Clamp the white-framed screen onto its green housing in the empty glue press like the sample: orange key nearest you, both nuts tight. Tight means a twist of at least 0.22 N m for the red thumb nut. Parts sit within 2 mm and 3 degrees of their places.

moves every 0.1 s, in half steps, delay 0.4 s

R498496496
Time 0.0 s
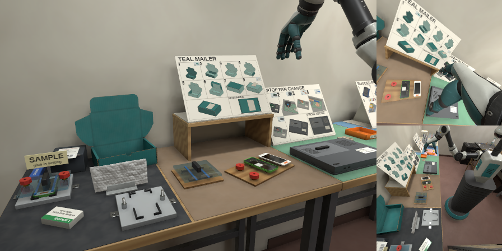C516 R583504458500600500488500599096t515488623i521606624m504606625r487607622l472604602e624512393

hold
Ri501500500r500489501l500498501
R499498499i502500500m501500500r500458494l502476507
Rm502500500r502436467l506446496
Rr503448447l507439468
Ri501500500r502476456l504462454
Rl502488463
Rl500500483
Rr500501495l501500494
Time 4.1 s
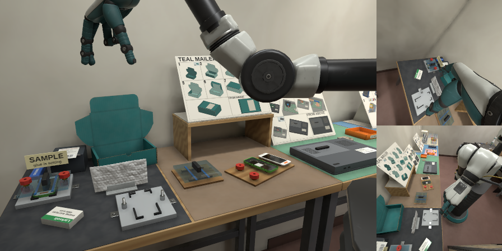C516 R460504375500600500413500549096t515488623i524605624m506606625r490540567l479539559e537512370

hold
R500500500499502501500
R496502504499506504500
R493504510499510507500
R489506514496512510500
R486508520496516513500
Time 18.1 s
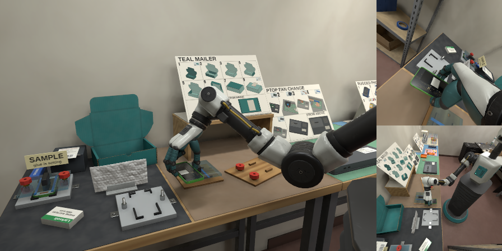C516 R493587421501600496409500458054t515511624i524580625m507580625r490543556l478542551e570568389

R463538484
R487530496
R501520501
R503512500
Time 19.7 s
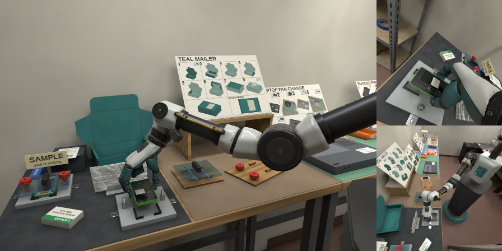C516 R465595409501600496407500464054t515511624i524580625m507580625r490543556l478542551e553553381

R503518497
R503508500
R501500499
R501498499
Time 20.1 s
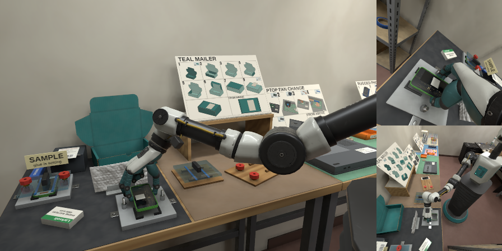C516 R465600408501600496406500465054t515511624i524580625m507580625r490543556l478542551e553555380

hold
hold
hold
R500496497t501513499i500493500m499493499
Rt500504500i500498500m500498500
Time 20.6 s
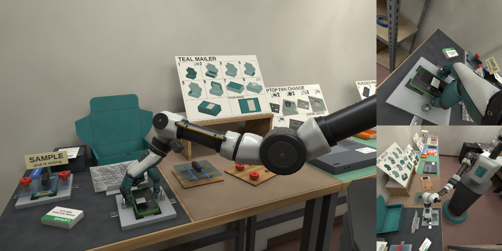C516 R465602409501600496406500465054t515511624i524580625m507580625r490543556l478542551e554555380

Rt500499500i500501500m500501500
Rt500497500i500503500m500503500
Rt500497500i500504500m500504500
hold
Rt500499500i500502500m500502500r500498502l500499502
Ri500502500r500498504l500499503
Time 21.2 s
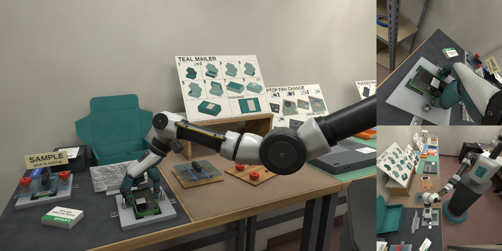C516 R465602409501600496406500465056t515510624i524581625m507581625r490543556l478542551e554555380

Rm500501500
R500486497
R500474497
R500460497i500502500
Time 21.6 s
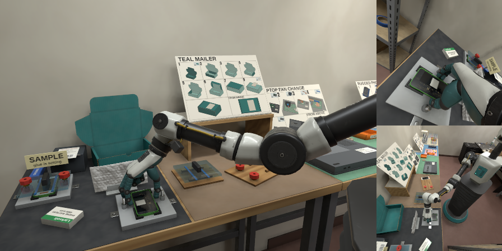C516 R465602409501600496406500465062t515507624i524584625m507585625r490543556l478541551e554555380

R501454496
R501456499i500501500r500500502l501500502
R503464497i500499500r500498503
R503478497t500501500i500499500r501498503
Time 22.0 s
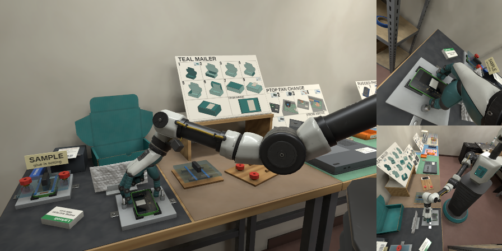C516 R465600409501600496406499465063t515507624i524585625m507585625r490541559l478541554e553555380

R501486499r500499503l500500502
Rr500500502
Rr500500502
R501496496r500500502l500500502
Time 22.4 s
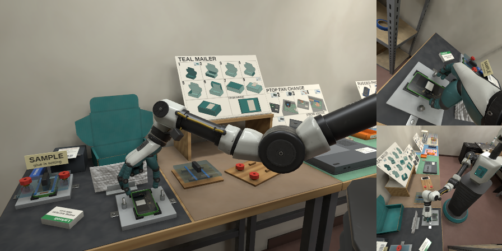C516 R465593409501600496406500465064t515507624i524586625m507585625r490541561l478540555e553554380

hold
Rr500501501
Rl501499501
R506496500t500498500i500502500m500502500
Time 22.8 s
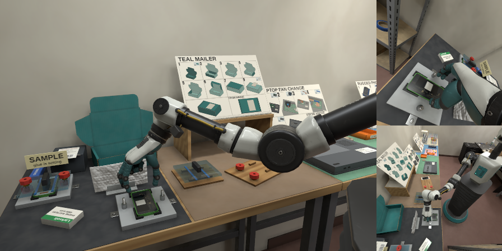C516 R465592409501600496406500465063t515508624i524586625m507585625r490540565l478540558e553554380

R524490512499498501500
R549486530500496503500
R582486547501494501500
R605492561501492501500
R618496568500490500500
R621498573500490500500
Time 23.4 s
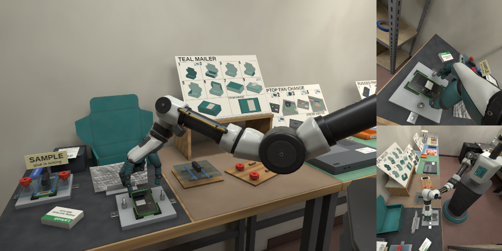C516 R467591410500600496407499465066t515507624i524587625m507587625r490540566l479539559e553555380

R622498575500490500500
R622498575500492500500
R624496573500492500500
R624496570500490500500
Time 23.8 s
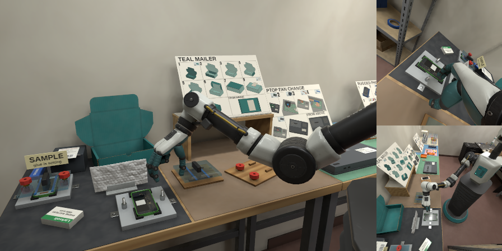C516 R487590422499600497409498460066t515506624i524587625m507587625r490540566l479539559e565565387

R625496572500490500500
R625496572500490500500
R626496573500492500500
R626498573500492500500
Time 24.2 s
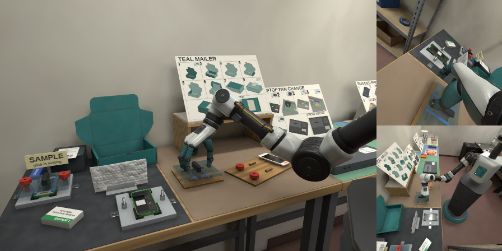C516 R510590436499600498411498454066t515506624i524587625m507587625r490540566l479539559e584571402

R628498572500492500500
R628498572500490500500
R626498573500490500500
R624500573499490501500
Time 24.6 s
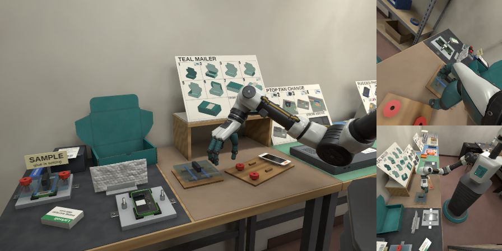C516 R534590451499600498414498449067t515506624i524587625m507587625r490540566l479539559e609567417

R622500572499492501500
R621502570501492501500
R609500565503492500500
R593502556500494500500
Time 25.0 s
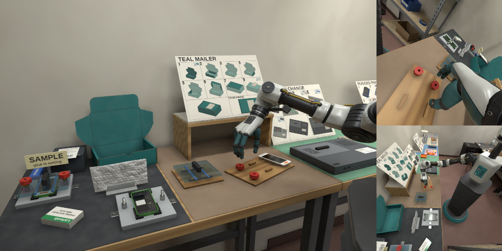C516 R558590465498600498417498444067t515506624i524587625m507587625r490540566l479539559e632553427

R559512534500496500500
R526524513
R506522500
R500512497
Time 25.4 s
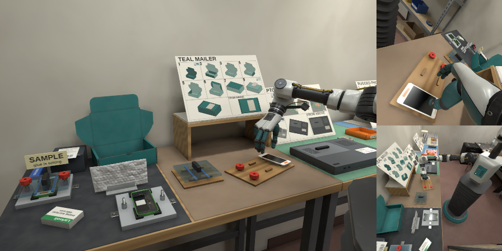C516 R580591479497600499421497439067t515506624i524587625m507587625r490540566l479539559e643540431

hold
R501498496
hold
hold
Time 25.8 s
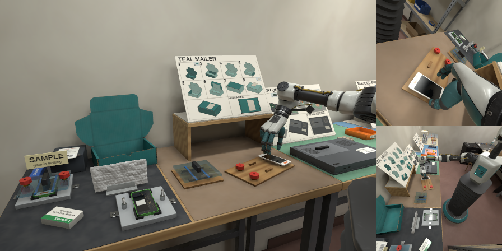C516 R585595482497600498421497438067t515506624i524587625m507587625r490540566l479539559e642540431

R500496497
R501506499
R501524499499500499500
R503536497
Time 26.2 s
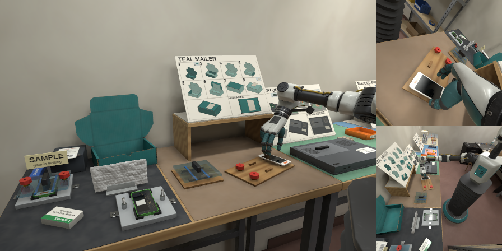C516 R586596482497600498421497438067t515506624i524587625m507587625r490540566l479539559e642541431

R501536496
R501526499
R500514497
hold
hold
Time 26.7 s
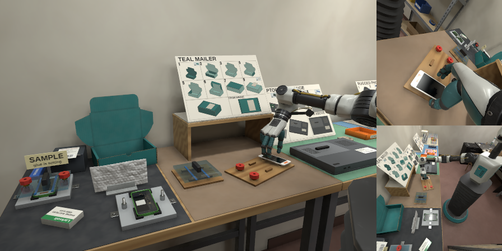C516 R586600482498600498421497438067t515506624i524587625m507587625r490540566l479539559e640544431

R500496497
hold
hold
hold
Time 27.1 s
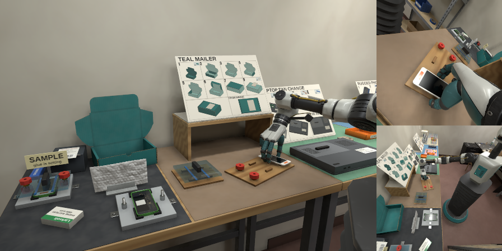C516 R586604482498600498421497438067t515506624i524587625m507587625r490540566l479539559e638546430

R501494496
Rt500506500i500495500m500495500
R501494496
Rm500495500
Rt500504500i500495500m500495500
Rt500504500i500495500m500495500
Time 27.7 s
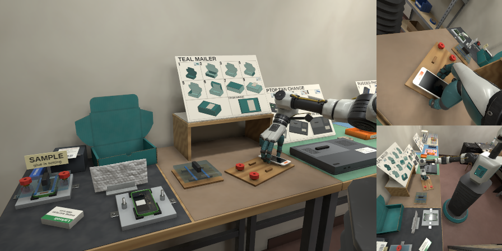C516 R586604482498600498421497438067t515506624i524587625m507587625r490540566l479539559e638546430

Rt500504500i500495500m500495500
Rt500501500i500499500m499500500
Rt500506500i500498500m500498500r500500499l500500499
R500494497t501510499i499497499m500497499r500500497l500500497
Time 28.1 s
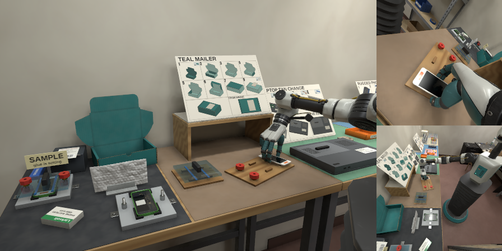C516 R586604482498600498421497438055t515512624i524582625m507582625r490540566l479539559e638546430

R500482497
R501468496i500495499m500495499r500500497
R500446497r500500497l501501498
R501430499l501501498
R500424497t500509499r500500497l501501498
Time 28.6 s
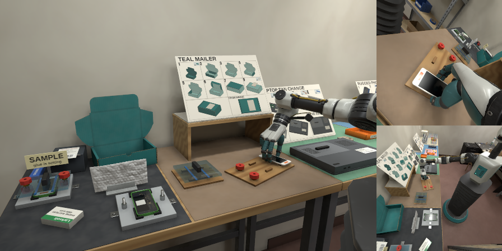C516 R586603482498600498421497438052t515513624i524580625m507580625r490540564l479540558e638546430

R501434496r500500497l500500498
R501460496
Rr500501497l500500498
hold
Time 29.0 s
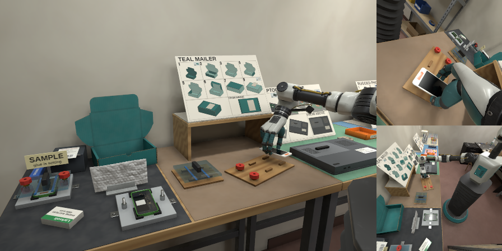C516 R586594483498600498421497438052t515513624i524580625m507579625r490540561l479540555e641541431

hold
R475496477500502500500r499501499l500501499
R451496456501504499500
R425494431501506499500
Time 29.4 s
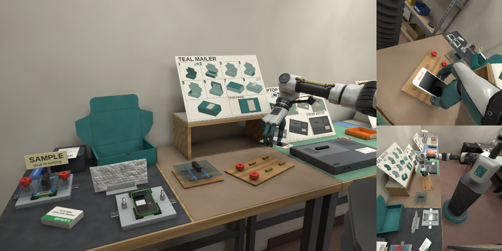C516 R586587483498600498421497438051t515513624i524580625m507579625r490541558l479540553e644536433

R410494420501506501500r500502499
R399494415500508503500
R393496415499508501500
R392496414500508500500
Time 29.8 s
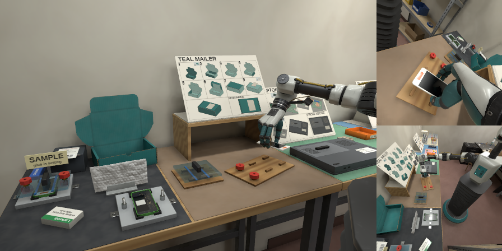C516 R580587478499600498420498440051t515513624i524580625m507579625r490542556l478541551e645537432

R393498412500508500500
R393498412501508501500
R392496411501508501500
R387494415501508501500
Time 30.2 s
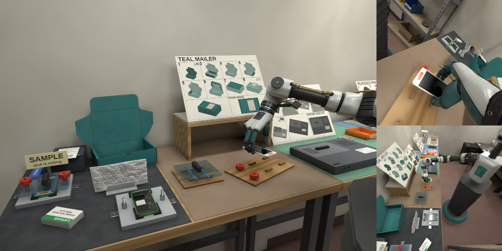C516 R561587462498600498417498444051t515513624i524580625m507579625r490543556l478542551e643543430

R386494420500508500500
R381496425500508500500
R378496428500508500500
R377494433501506501500
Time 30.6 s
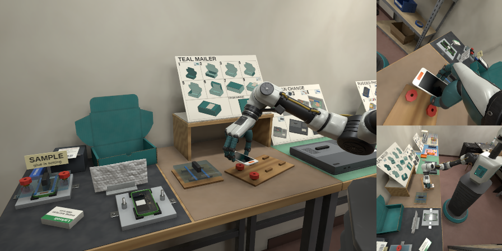C516 R541587446498600499415498448051t515513624i524580625m507579625r490543556l478542551e627561422

R375494434501506501500
R374494438503508500500
R372496437503508500500
R374496441501508501500
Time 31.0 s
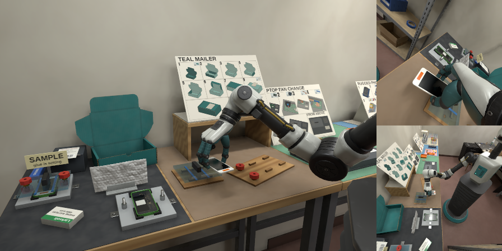C516 R518587432498600498412497453051t515513624i524580625m507579625r490543556l478542551e599573407

R377496444501508501500
R377496447501508501500
R384500448501508501500
R408522457503506503500
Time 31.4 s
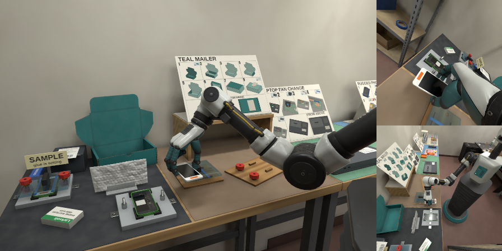C516 R493586421498600499410498457051t515513624i524580625m507579625r490543556l478542551e574570391

R440542470503506503500
R473550485
R491538495
R503524500
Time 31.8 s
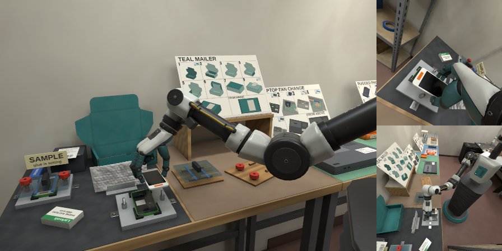C516 R470587411498600499408498461051t515513624i524580625m507579625r490543556l478542551e557559381

R504514501
R503506500
R501502499500500500500
hold
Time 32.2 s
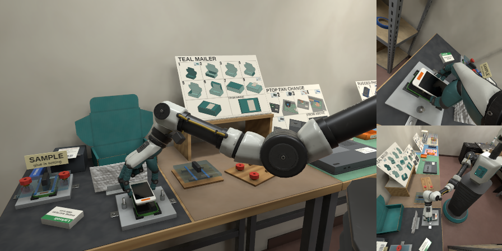C516 R465595408498600500407498463051t515513624i524580625m507579625r490543556l478542551e554556378

hold
hold
hold
R503498497
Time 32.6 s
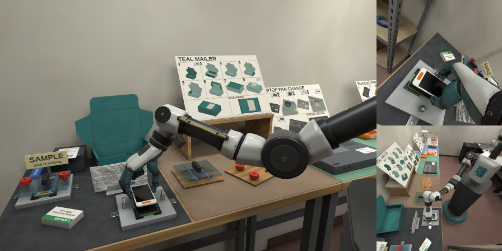C516 R465597408497600500407497463051t515513624i524580625m507579625r490543556l478542551e554557378

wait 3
R503508497
R506520497
R507520496
R504510496
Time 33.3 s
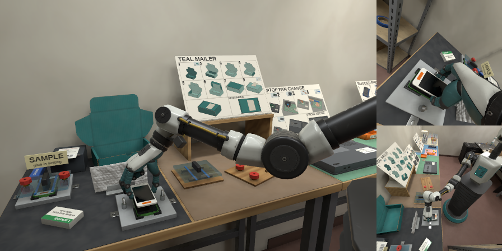C516 R465597408497600500407497463051t515513624i524580625m507579625r490543556l478542551e554557378

hold
hold
R500498497
hold
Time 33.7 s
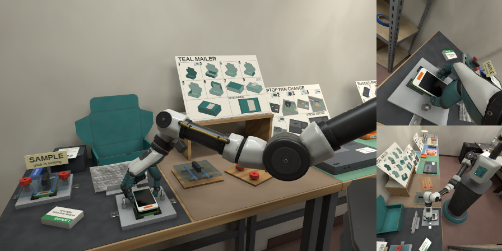C516 R466600408498600500407498463051t515513624i524580625m507579625r490543556l478542551e555558378

hold
hold
R500496497
R499498499
R499498499501502499500
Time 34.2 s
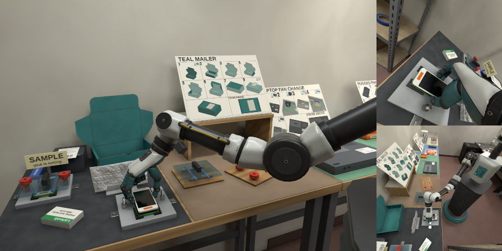C516 R466601408497600500407497463051t515513624i524580625m507579625r490543556l478542551e555558378

Rt501507499i499497500m500496499
Rt500502500i500499500m500499500
Rt500499500i500501500m500501500
Rt500497500i500503500m500503500
Ri500503500m500503500
hold
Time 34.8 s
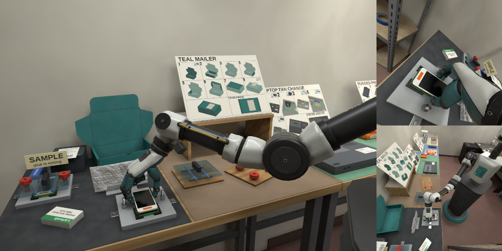C516 R465601408498600500407498464052t515513624i524580625m507579625r490543556l478542551e555558378

R500494497r500498504l500499502
R500478497m500501500l500498505
R501462496r500498507l500499504
R500450497
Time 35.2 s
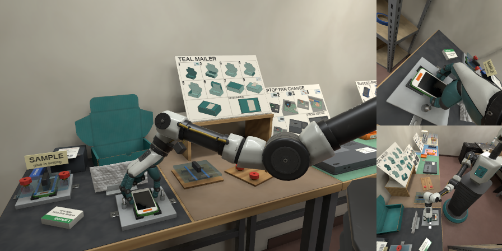C516 R465601408498600500407498464057t515511624i524582625m507582625r490543556l478542551e555558378

R501456496l501500502
R500466497r500500502
R501480499r500500502l500500502
Rr500500502l500500502
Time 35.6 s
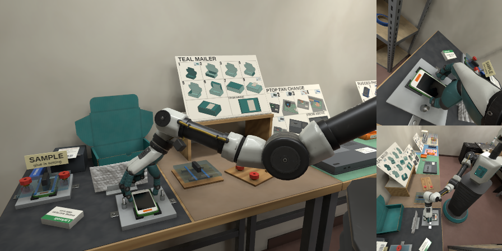C516 R465598408498600500407498464058t515510624i524583625m507583625r490541560l478540555e555557378

hold
hold
Rr500500501
Rl500499501
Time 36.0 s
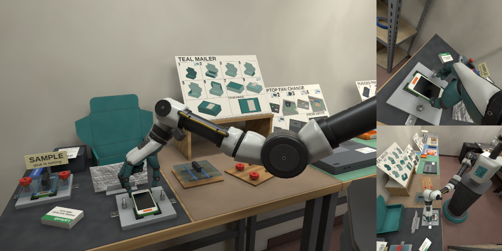C516 R465592408498600500407498464058t515510624i524583625m507583625r490541564l479540557e554556378

R509492505t500513500i500487500m500488500
R523484522
R544478544t500507500i500493500m500492500l501500500
R563480565t500504500i499499500r500500499l501500499
R577486579i500499500m500498500r500499500l501500500
R580488587499500499500t500499500i499500500m499500500
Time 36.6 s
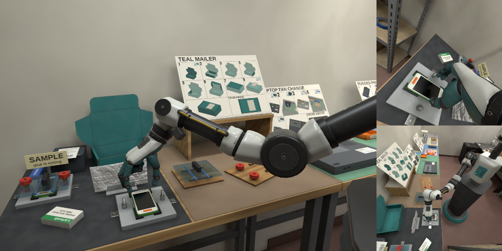C516 R465591409498600500407498464054t515512624i524581625m507581625r490541566l478539559e554556378

R583490593t500503500i500497500m499497500r500500499
R583488595500500497500t499500500i500501500m499500500r500501500
R585488594t500505500i500498500m500498500r500500499
R583486593t500501500i501500500r500500501
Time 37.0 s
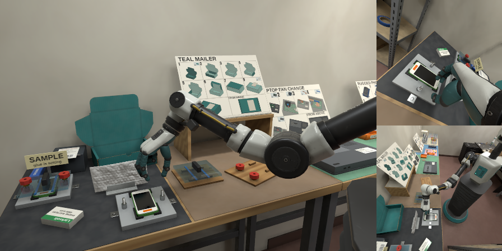C516 R476588420498600500407498464036t515522624i524572625m507573625r490540566l479539559e560560385

R577488584i500499500
R568492576500502497500t500499500
R551502554
R528514529
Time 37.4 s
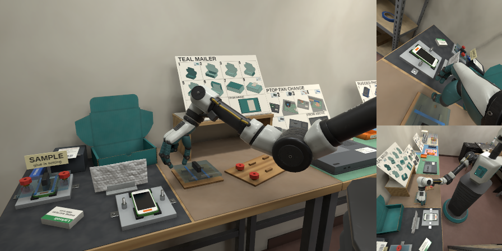C516 R492587438499600500407499464033t515523624i524571625m506571625r490540566l479539559e570562399

R512518508
R504512498
R503504497501500501500
hold
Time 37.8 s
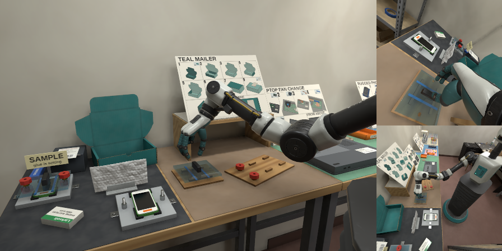C516 R505586453500600500406500465032t515524624i524570625m506570625r490540566l479539560e579560410

hold
hold
R501516499
R501534499
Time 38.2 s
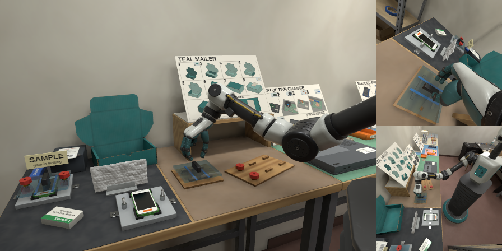C516 R506589455500600500406500465032t515524624i524570625m506570625r490540566l479539560e581561411

R501544499
R501534499
R501522499
R503510497
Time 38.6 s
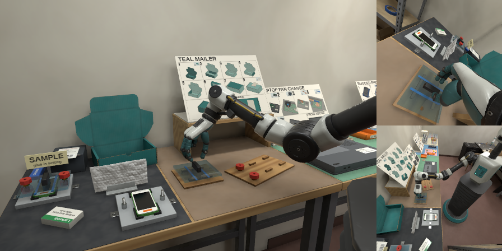C516 R507591455500600500407500465032t515524624i524570625m506570625r490540566l479539560e581561411

hold
R501498496
R500496497
Rt500505500i500496500m500495500
